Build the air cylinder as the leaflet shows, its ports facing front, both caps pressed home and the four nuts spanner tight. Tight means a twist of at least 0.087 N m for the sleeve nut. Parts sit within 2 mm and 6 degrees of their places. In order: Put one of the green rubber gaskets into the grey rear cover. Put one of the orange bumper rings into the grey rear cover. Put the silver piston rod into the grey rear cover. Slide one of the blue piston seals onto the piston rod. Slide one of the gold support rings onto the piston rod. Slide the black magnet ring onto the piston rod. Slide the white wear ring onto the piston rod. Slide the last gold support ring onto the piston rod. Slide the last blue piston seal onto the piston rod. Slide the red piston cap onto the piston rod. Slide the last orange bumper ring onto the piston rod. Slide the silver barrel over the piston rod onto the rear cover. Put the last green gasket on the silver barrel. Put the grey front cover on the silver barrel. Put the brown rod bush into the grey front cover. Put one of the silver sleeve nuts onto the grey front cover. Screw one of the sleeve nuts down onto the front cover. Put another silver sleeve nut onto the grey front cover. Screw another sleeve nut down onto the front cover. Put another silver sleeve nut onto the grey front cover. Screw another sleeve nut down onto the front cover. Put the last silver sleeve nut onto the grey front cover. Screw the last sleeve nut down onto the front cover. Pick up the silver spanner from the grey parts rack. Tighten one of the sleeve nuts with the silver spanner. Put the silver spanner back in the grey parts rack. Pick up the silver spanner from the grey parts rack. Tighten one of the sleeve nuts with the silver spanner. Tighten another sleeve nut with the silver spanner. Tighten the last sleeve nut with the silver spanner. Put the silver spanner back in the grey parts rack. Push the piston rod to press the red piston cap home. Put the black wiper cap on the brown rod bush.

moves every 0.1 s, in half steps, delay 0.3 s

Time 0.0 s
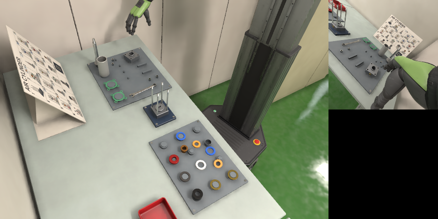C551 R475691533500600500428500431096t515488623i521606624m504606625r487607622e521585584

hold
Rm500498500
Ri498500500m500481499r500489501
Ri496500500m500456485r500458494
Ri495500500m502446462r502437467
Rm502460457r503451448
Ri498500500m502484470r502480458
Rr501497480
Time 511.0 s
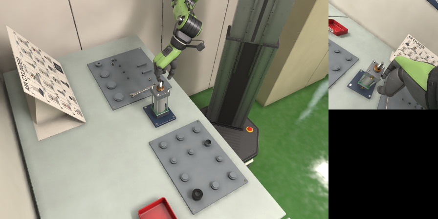C551 R505682434501600500412501452012t515529624i514568626m506543574r490540566e525647519

hold
hold
hold
R503500500i500501500
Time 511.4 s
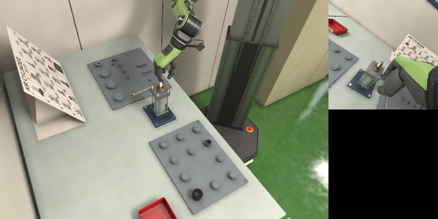C551 R505682434501600500412501452007t515529624i516559624m506543574r490540566e525647519

Ri500502500
Ri500503501
R503500500i499504501
Ri499505501
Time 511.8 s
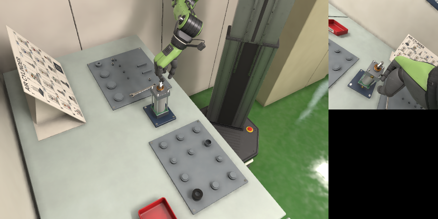C551 R506682434501600500412501452007t515529624i516559624m506544574r490540566e525647520

Ri499505501
Ri499505501
R501500501i499506501
R503500505
R501500511i499506501
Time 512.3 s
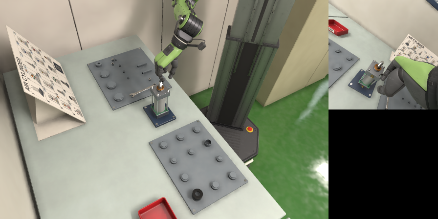C551 R506682434501600500412501452008t515529624i516561624m506544574r490540566e525647520

R499500513501500501500i500503501
R498500509i500499500
hold
hold
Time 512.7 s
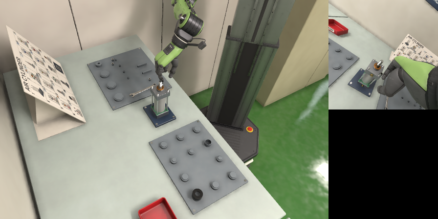C551 R506682436501600500412501452012t515529624i515567626m506544574r490540566e524646522

Ri500499500
hold
hold
R500500500
R497502497
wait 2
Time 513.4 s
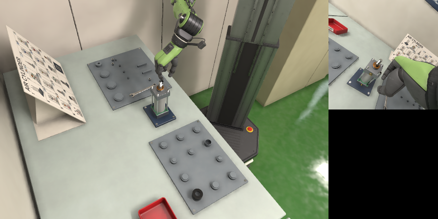C551 R506682437500600500412500452011t515529624i515565626m506544574r490540566e524646522

hold
R504494501506492503500t500495500i500504500
R507490504513484506500t500496500
R509488505516482506500t500492500i500508500
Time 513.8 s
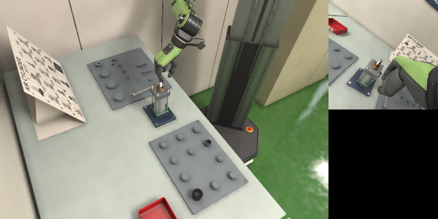C551 R506682436500600500412500452011t515529624i515565626m506544574r490540566e524646522

R509488505517480505500t500497500i500503500
R509488505517480505500t500491500i500509500
R509488508517480505500t500497500i500503500
R507488507517480505500t500490500i500510500
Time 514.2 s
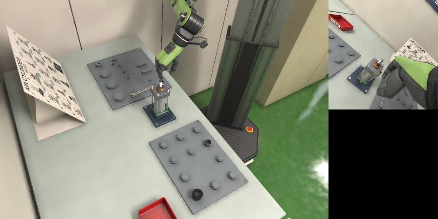C551 R507680438497600509418502443020t515523624i515571626m506544574r490540566e525647521

R507488507517480505500t500497500i500502500
R506490505517480505500t500490500i500509500
R506494505517480505500t500497500i500502500
R506496505516480503500t500490500i500510499
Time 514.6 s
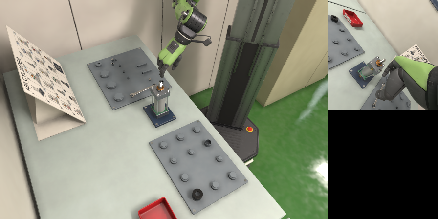C551 R508677439490597520427507432032t515515624i515579626m506544574r490540566e526648518

R506496505516480503500t500496500i500504500
R503496505516480503500t500489500i500511500
R502496507517480505500t500497500i500503500
R502494507517478505500t500490500i500509500
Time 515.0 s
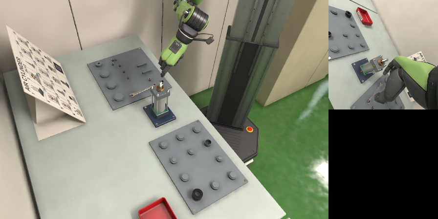C551 R509676441484594530437514423043t515507624i515587625m506544574r490540566e527649516

R503494505516478503500t500495500i500505500
R502494504516480503500t500488499i500511498
R500494503516480503500
R497494500516480503500
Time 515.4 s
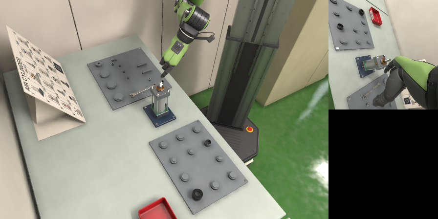C551 R509675443475589538451523416060t515496625i515598626m506544574r490540566e528650513

R494494497517478502500
R493494496517478502500
R493494496517478502500
R494494495516478503500
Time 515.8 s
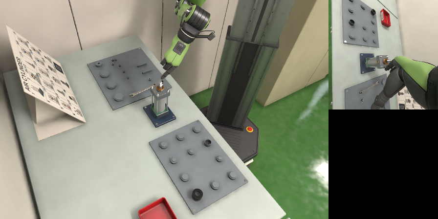C551 R508673443467583544463532413071t515488623i515605624m506544574r490540566e528651510

R494494495514480502500
R496496496516480501500
R494496495517478502500
R493496493517478502500
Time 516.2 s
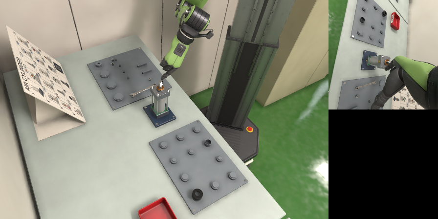C551 R506672442458577548476541412071t515488623i515605624m506544574r490540566e528652506

R494496495514480502500
R497496495507486501500
R499498499503494500500
hold
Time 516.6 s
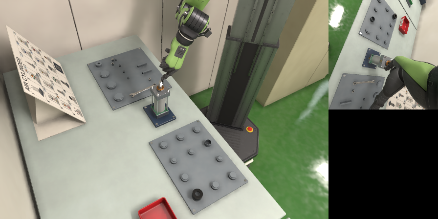C551 R505671441450571549489551415071t515488623i515605624m506544574r490540566e529652503

hold
R501504501500504500500
R501506501500506497500
R503508500500508497500
R503508500499508499500
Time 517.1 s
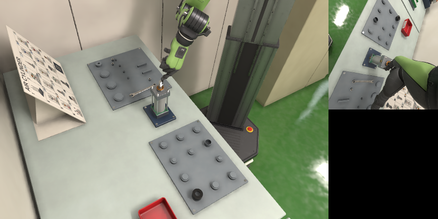C551 R504670441448570549491552415071t515488623i515605624m506544574r490540566e529653502

R503508500499508499500
R503506500497510497500
R501506499497510497500
R503506497497510497500i501502499
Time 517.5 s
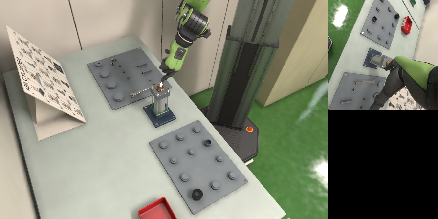C551 R505672441452572551488552416071t515488623i515604624m506544574r490540566e529653502

R504506498494516497500i501503499
R506506500490524496500
R507508501489528498500i502506498
R507508501487528496500i502507498
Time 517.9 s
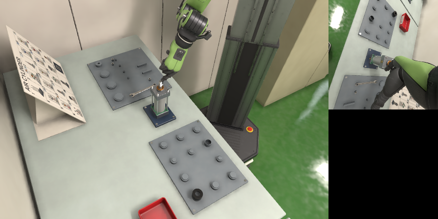C551 R506673441457574553482550415070t515488623i514602625m506544574r490540566e530653501

R506508500487528496500
R507508498489528498500i502508497
R505508497490528496500i502508497
R505508497490526496500i503508497
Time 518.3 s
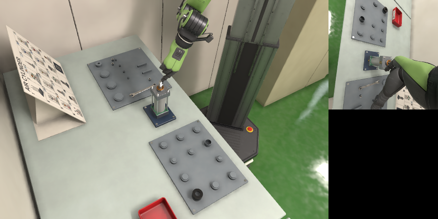C551 R508674441469579552466542416070t515488623i514603625m506544574r490540566e530653503

R503506497494516497500
R500506497499506499500
hold
hold
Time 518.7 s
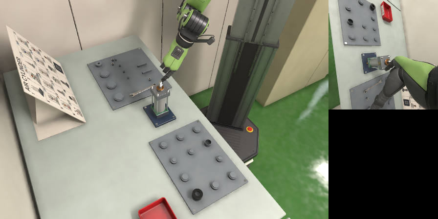C551 R510675441479584550453536420071t515488623i515604624m506544574r490540566e530653503

Ri503508497
hold
hold
Ri503506498
Ri503504499
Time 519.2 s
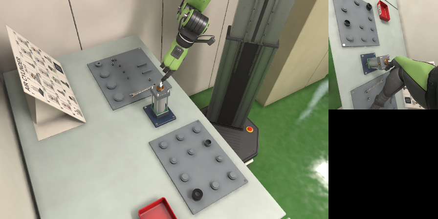C551 R510675441481585549451535420071t515488623i515604623m506544574r490540566e530653503

Ri503502500
Ri503500500
Ri503499501
R501504499501502499500i503498501
R504506498497512497500i503496502
R507508498490524496500i502495502
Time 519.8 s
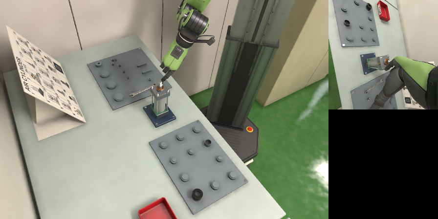C551 R510675441481585549451535420070t515488623i515603624m506544574r490540566e530653503

R508508497486532495500i502495502
R510508495486534495500i502495501
R510508495487534494500
R510508495487534494500i501496501
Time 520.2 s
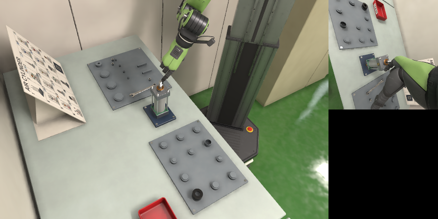C551 R511675440487588546442531424069t515488623i516600625m506544574r490540566e530653504

R508508497491524495500
R506506500497510497500i500495501
Ri500494501
hold
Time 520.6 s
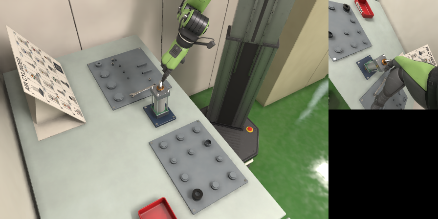C551 R513676438500593537427525437068t515488623i516599625m506544574r490540566e531653504

hold
Ri500494501
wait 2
R502500504500500500500
R502496504
R502492504499498501500
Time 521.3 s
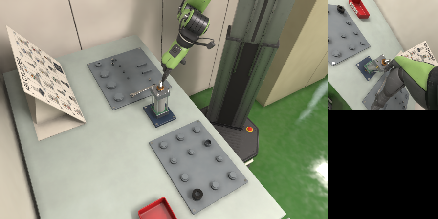C551 R513676438501593536426524438068t515488623i516598625m506544574r490540566e531653504

R504488504499496501500i500494501
R503490503499498501500i499504500
Ri499511498
Ri499511497
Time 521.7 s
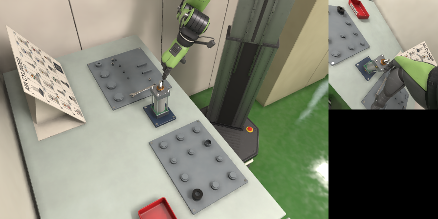C551 R513675439499594535426523436065t515488623i516592626m506544574r490540566e530653505

Ri500506498
hold
hold
hold
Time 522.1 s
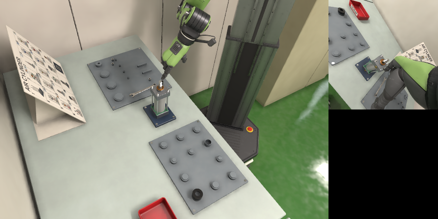C551 R513674439499594535426522436069t515489623i515601625m506544574r490540566e530653505

Ri500503499
hold
hold
hold
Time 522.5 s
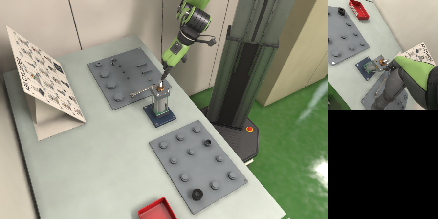C551 R513674439499594535426523436070t515488623i515603625m506544574r490540566e530653505

hold
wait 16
R494502497495504503500t500505501i500496501
R488506495489506503500t500509502i500491502
R485506492486508504500t500507501i500493501
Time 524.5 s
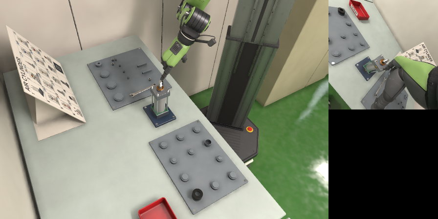C551 R513674439499594535426523436071t515488623i515605624m506544574r490540566e530653505

R484506491486508504500t500513502i500495501m500500499r500500499
R484506491486508504500t500503500i500505498m500500501r500500501
R485504492486508504500t500508500i500499498m500500501r500500501
R487504491486508504500t500509499i500499498
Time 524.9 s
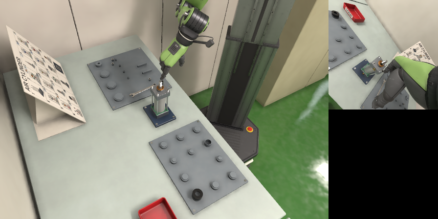C551 R510676437498596526422515439055t515498625i515592627m506544574r490540566e528652508

R485504489487508502500t500510500i500496498
R487506488486508501500t500511500i500493499
R487506488485508502500t500511500i499489500
R487506491486506501500t500510500i500488500
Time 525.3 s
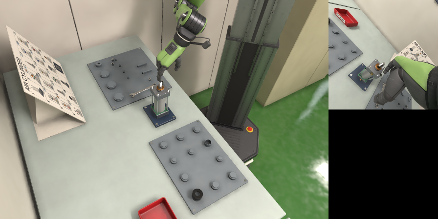C551 R507677435497598517419508442043t515509624i515590626m506544575r490540566e526650511

R488506489486506501500t500509500i500488500
R488506489486506501500t500508500i500488500
R488506489486506501500t500508500i500488500
R491510492493506499500t501509498i501489498m500500499r500500498
